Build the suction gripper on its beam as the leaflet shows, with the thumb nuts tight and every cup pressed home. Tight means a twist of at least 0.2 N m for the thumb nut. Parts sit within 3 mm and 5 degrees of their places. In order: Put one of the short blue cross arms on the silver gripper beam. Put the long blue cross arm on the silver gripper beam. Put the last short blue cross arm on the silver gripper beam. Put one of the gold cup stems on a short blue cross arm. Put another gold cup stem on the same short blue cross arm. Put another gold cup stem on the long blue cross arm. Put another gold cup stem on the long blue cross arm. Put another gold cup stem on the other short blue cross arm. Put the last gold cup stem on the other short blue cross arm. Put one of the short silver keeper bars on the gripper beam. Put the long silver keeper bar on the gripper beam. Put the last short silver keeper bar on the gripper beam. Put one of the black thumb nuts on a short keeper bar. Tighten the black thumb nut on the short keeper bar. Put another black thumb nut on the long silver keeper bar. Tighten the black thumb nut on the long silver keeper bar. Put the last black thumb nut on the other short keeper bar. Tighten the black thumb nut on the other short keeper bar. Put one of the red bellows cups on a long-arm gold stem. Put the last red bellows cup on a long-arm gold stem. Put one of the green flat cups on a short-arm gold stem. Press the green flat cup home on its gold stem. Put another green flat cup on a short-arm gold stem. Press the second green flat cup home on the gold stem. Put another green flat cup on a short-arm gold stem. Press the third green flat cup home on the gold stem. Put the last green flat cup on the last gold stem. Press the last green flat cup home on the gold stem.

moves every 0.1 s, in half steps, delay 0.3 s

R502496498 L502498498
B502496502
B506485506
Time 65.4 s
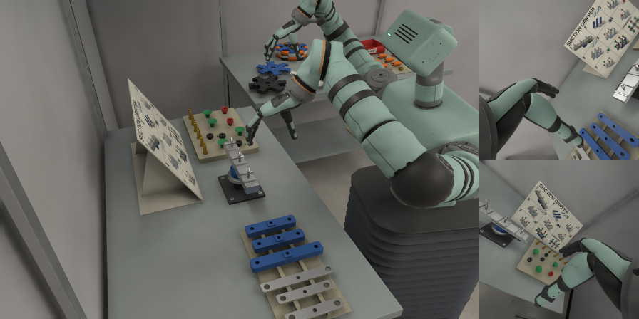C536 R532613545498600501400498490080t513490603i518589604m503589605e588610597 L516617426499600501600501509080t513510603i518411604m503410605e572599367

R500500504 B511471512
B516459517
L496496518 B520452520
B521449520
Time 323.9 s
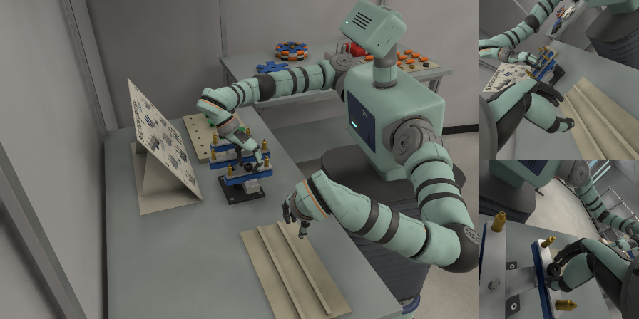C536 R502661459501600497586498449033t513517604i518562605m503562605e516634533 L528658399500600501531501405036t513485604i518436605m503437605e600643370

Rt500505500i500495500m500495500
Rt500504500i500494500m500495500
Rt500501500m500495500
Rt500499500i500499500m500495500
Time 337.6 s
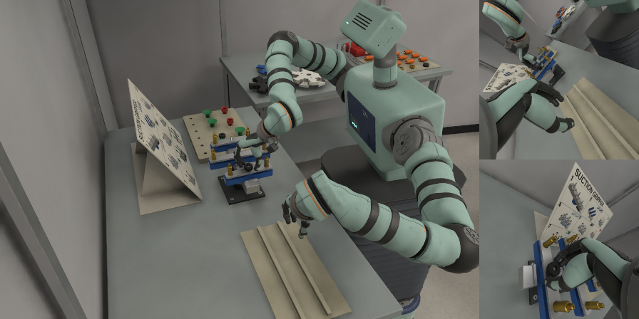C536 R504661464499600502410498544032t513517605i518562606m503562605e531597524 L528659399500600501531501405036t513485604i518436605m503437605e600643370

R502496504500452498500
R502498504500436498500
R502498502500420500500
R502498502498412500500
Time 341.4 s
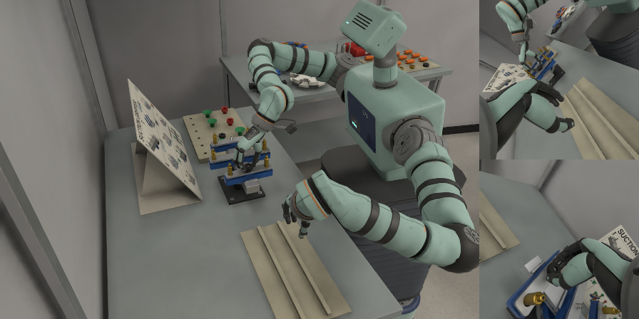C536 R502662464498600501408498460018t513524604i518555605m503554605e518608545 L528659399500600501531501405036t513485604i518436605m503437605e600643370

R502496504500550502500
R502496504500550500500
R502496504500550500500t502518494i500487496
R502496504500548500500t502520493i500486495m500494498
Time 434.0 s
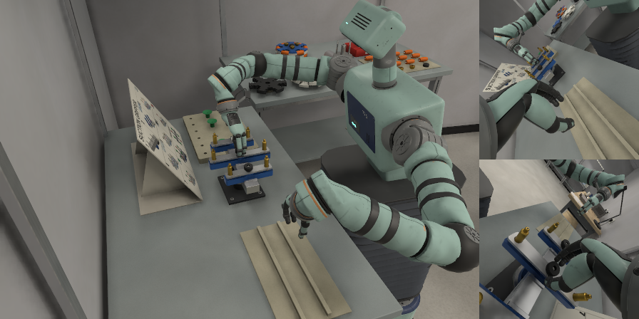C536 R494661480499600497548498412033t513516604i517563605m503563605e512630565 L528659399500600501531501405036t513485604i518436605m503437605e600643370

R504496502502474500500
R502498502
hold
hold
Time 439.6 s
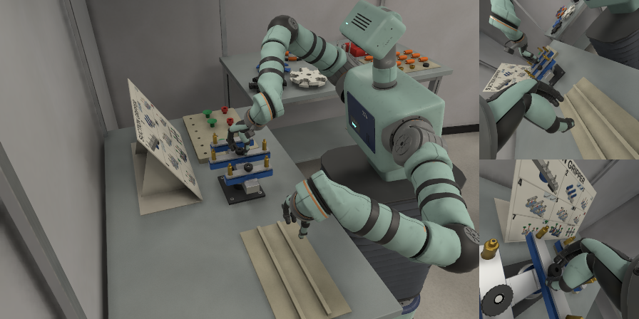C536 R497661484499600503424498564033t512517604i518562605m503562605e532589533 L528659399500600501532501405036t513485604i518436605m503437605e600643370

R502498504500492500500
R502498502500480500500
R502496502500466500500
R502496504500450500500
R502496504500434500500
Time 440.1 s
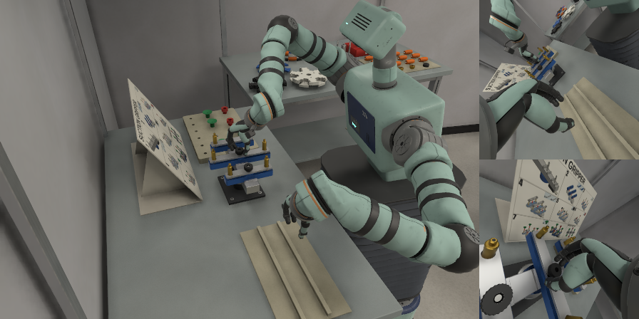C536 R497661484499600503422497562033t512516604i518562605m503562605e532589534 L528659399500600502531501405036t513485604i518436605m503437605e600643370

R502498504498420498500e454538583
R502498504498412498500 Le494508502
R502498504498408500500
R500500502500406500500
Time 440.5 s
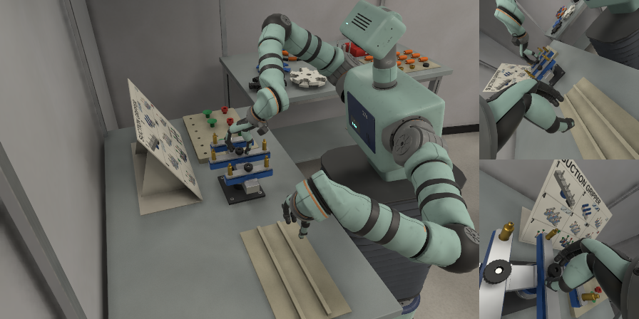C536 R496661484498600503404497529033t512516604i518562605m503562605e527590544 L528659399500600502531501405036t513485604i518436605m503437605e600643370

R500496502500406500500
R502498502498408498500
R502498504498408498500
R500498504498408500500
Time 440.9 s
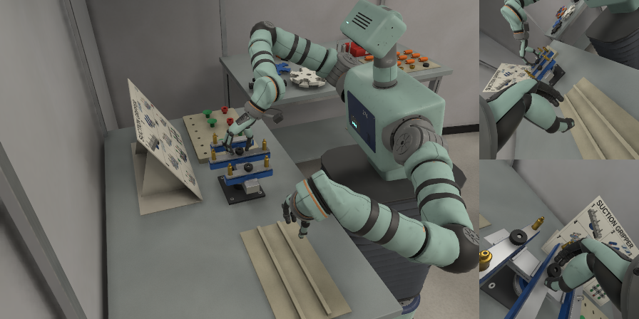C536 R495661483497600501408498461033t512516604i518562605m503562605e518602564 L528659399500600502532501405036t513485604i518436605m503437605e600644370

R500498502498408498500
R502500502500408498500
R502498502500406498500
R502498502500406498500
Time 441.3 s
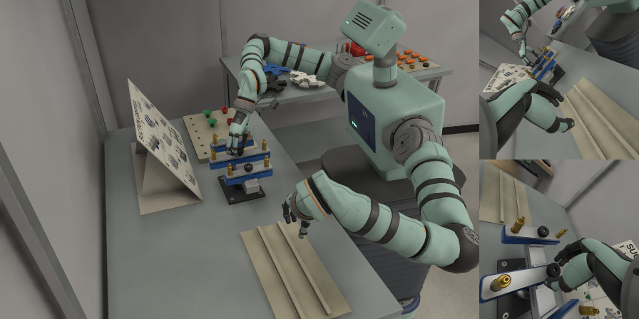C536 R494661482497600500463498407033t512516604i518562605m503562605e515619576 L528658399500600501532501405036t513485604i518436605m503437605e600644370

R502498500498406498500
R504498500500414498500
R504498500500428500500
R504496502500442500500
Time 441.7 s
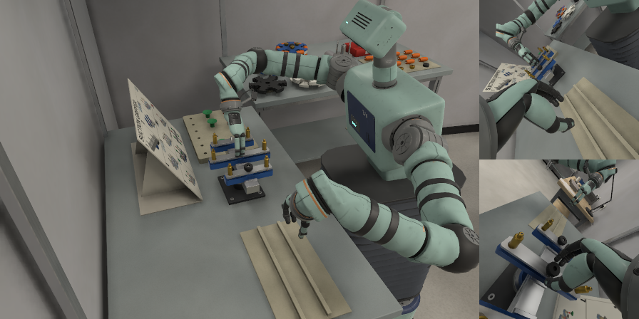C536 R494661480498600498524499403033t512516604i518562605m503562605e513627572 L528659399500600501532501405036t513485604i518436605m503437605e600644370

R502496502502456500500
R502498502502474500500
R502498502500490500500
hold
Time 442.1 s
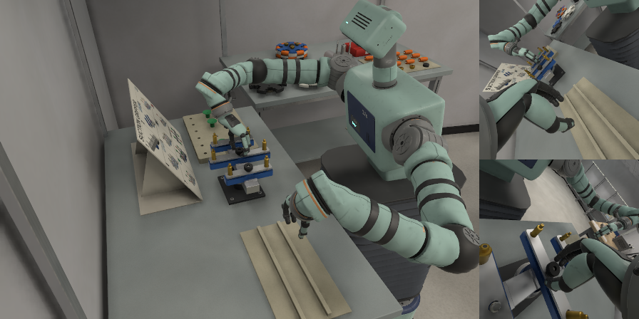C536 R495661479500600497575498434033t512516604i518562605m503562605e512630557 L528659399500600501531501405036t513485604i518436605m503437605e600644370

hold
hold
Rt501505500i500496500m500495500
hold
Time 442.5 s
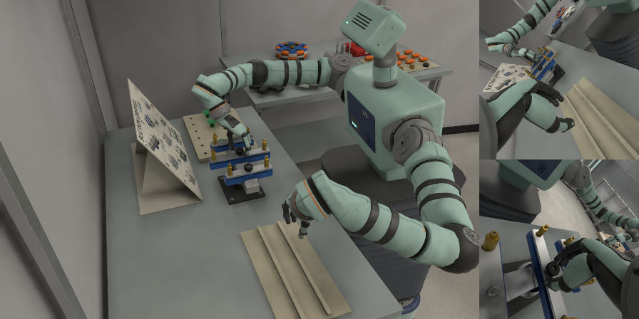C536 R495661479501600497580498440033t512516604i518562605m503562605e512630555 L528658399500600501531501405036t513485604i518436605m503437605e600644370

Ri500495500m500495500
Rt500504500i500496500m500495500
Ri500496500m500495500
Rt500499500i500495500m500495500
Ri500501500m500495500
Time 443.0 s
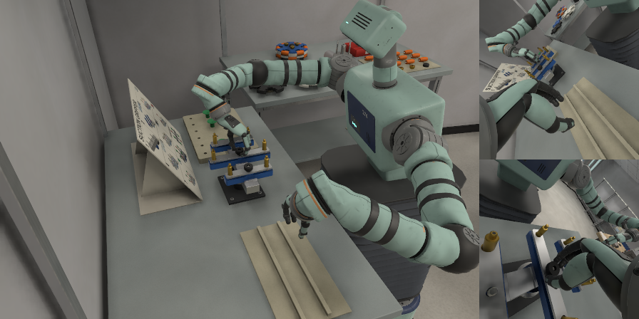C536 R495661479501600497580498440025t513521604i518558605m503558605e512630555 L528659399500600501531501405036t513485604i518436605m503437605e600644370

R502498504i500501500m500495500
R502498504500506500500t500503499i500497499m500500499
R502498504500516500500t501508499i500493499m500499499
R502498504500528500500t501509498i500493498
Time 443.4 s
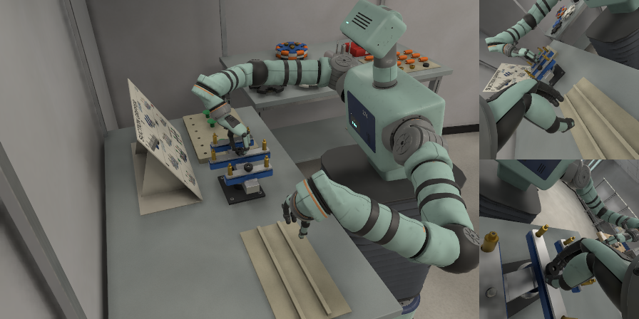C536 R495661479501600497580498440021t513520604i518557606m503552606e512630555 L528659399500600501531501405036t513485604i518436605m503437605e600644370

R502498504500540500500t501509498i500493498m500497498
R502496504500554500500t502510498i499492498m500496499
R502496504500568500500t503511498
R502496504498574500500t503513497i499491498m501496499
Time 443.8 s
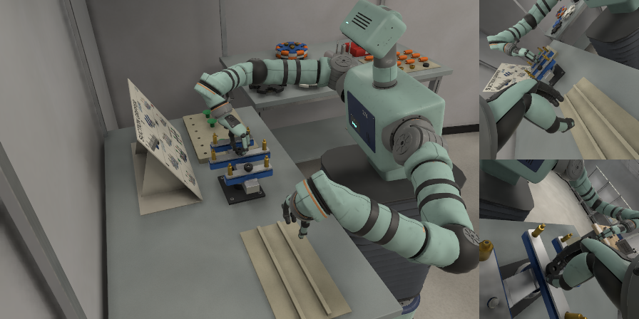C536 R495661479500600498566498425018t512522604i518555605m503552605e512631561 L528659399500600502531501405036t513485604i518436605m503437605e600644370

R502496504498576500500
R504496502498576500500
R504496502498576500500
R504496502500576500500
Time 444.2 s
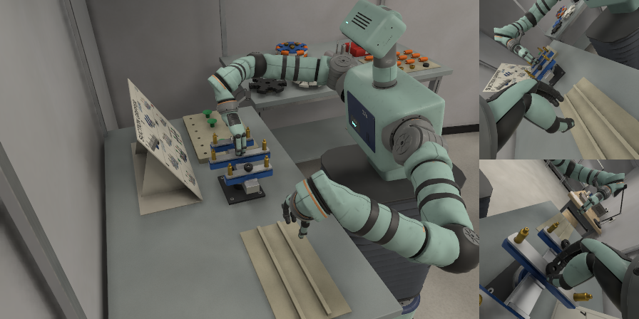C536 R494661480499600498525498403018t512523604i518555606m503551605e512629570 L528659399500600502531501405036t513485604i518436605m503437605e600644370

R504498502500576500500
R504498500498576500500
R504496500498576500500
R504498500500576500500
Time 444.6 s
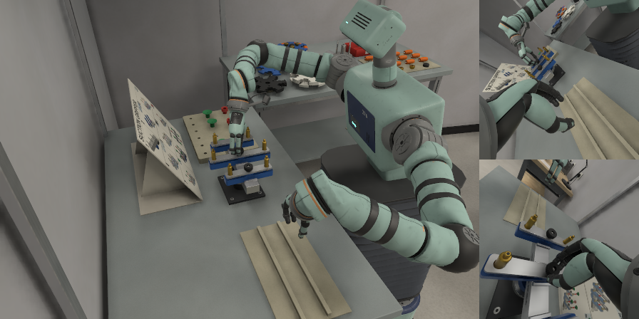C536 R493661482498600499468499405018t511523604i518555606m504551605e515620576 L528659399500600501531501405036t513485604i518436605m503437605e600644370

R504498498500578500500t505513496
R504496498500578502500
R504496498502576502500
R504496498502576500500
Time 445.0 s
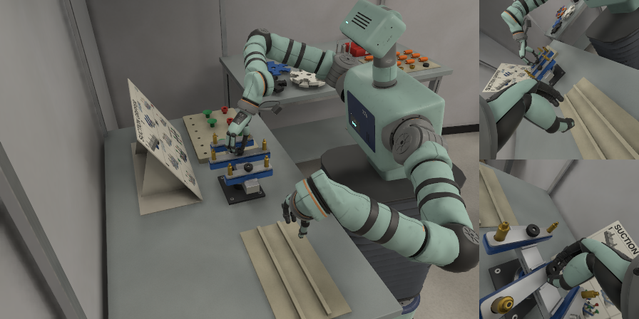C536 R494661484498600500417498445018t510522604i518554605m504551605e517607569 L528658400500600501531501405036t513485604i518436605m503437605e600644370

R504496498500576500500t506514497m500497499
R504496498500578502500
R504496496502578502500
R502496496502570500500
